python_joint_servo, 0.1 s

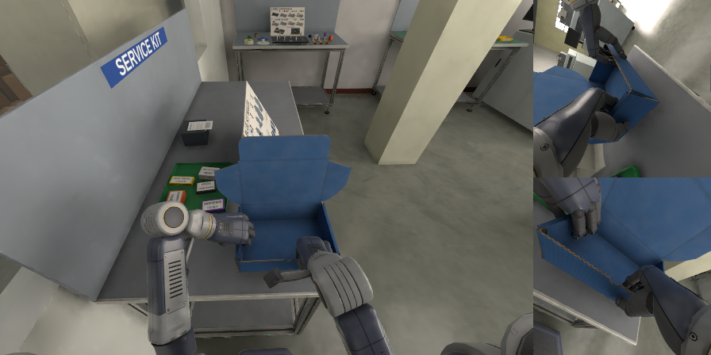R joints 4 -10 -33 135 -22 -91 20, 337 -106 925, 1 1 -100, 100 -1 1, 0, tips 15 44 123, 21 56 125, 4 57 124, -12 57 121, -27 56 109. L joints -42 16 41 113 30 -105 -84, 412 61 930, 34 -4 -94, 2 100 -4, 4, tips 15 -41 124, 22 -59 125, 4 -60 125, -12 -60 121, -27 -60 109. Torso joints 611. Base. Camera 114 -4 1475, 71 -3 -71, -5 -100 0
right.servo_j([0.069, -0.183, -0.582, 2.357, -0.382, -1.590, 0.357])
right.gripper.move(0.000)
right.move_thumb(0.015, 0.044, 0.123)
right.move_index(0.021, 0.056, 0.125)
right.move_middle(0.004, 0.057, 0.124)
right.move_ring(-0.012, 0.057, 0.121)
right.move_little(-0.027, 0.056, 0.109)
left.servo_j([-0.726, 0.285, 0.719, 1.977, 0.520, -1.833, -1.473])
left.gripper.move(0.004)
left.move_thumb(0.015, -0.041, 0.124)
left.move_index(0.022, -0.059, 0.125)
left.move_middle(0.004, -0.060, 0.125)
left.move_ring(-0.012, -0.060, 0.121)
left.move_little(-0.027, -0.060, 0.109)
torso.move(0.611)
base.move(0.000, 0.000, 0.000)

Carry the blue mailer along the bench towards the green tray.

right.servo_j([0.067, -0.235, -0.566, 2.330, -0.398, -1.512, 0.361])
right.move_thumb(0.019, 0.072, 0.109)
right.move_index(0.020, 0.043, 0.119)
right.move_middle(0.004, 0.049, 0.121)
right.move_ring(-0.012, 0.052, 0.119)
right.move_little(-0.027, 0.053, 0.108)
left.servo_j([-0.737, 0.239, 0.725, 1.965, 0.543, -1.782, -1.482])
left.gripper.move(0.000)
left.move_thumb(0.017, -0.068, 0.111)
left.move_index(0.020, -0.044, 0.119)
left.move_middle(0.005, -0.051, 0.120)
left.move_ring(-0.012, -0.057, 0.120)
left.move_little(-0.027, -0.058, 0.109)
